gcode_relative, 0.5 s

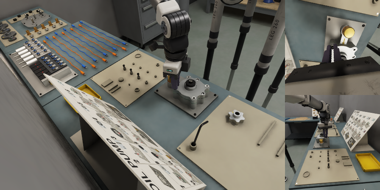R 617 129 68, 0 0 -100, -83 -56 0, 9. Base. Camera 923 521 527, -28 -65 -71, -85 51 -13

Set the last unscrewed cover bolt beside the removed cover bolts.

G91 G1 X-1.1 Y-0.1 Z0.2 A0.5 B0.1 C57.7 S5.7
